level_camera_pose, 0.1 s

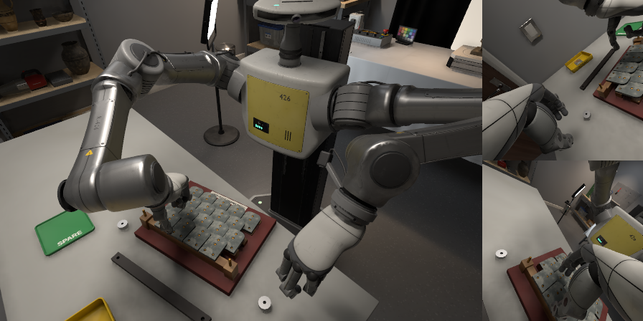R -173 487 399, -1 100 -2, 12 2 99, 59, tips 13 14 134, 25 89 136, 7 89 135, -11 43 71. L 92 461 241, 1 100 1, 79 -1 61, 35, tips 14 -25 134, 25 -76 135, 7 -77 135, -11 -43 71. Base. Camera 589, -2 64 77, 100 4 0
R457622350499600498512502599059t500500500i500500500m500500500r500500500 L523615310501600501579499561035t500500500i500500500m500500500r500500500 B500500500

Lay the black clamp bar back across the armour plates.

R455621350498600499495501600059i500499500r500500499 L523615310501600501579499561036t500500499m500500499
